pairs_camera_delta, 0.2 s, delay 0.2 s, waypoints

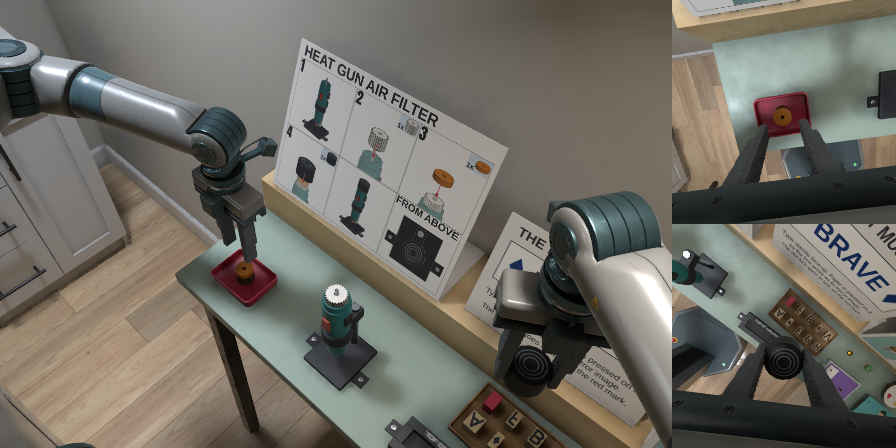R 232 178 687, 1 65 76, 98 17 -15, 51. L -176 40 1032, 0 65 76, 73 52 -44, 47. Camera 923, 0 -65 -76

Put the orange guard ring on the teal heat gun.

R: position x=+1 y=+0 z=-1 rotation rx=-0.4 ry=+0.0 rz=+0.0 grip=-10 | L: position x=-1 y=+24 z=+30 rotation rx=-0.1 ry=+0.1 rz=-0.1
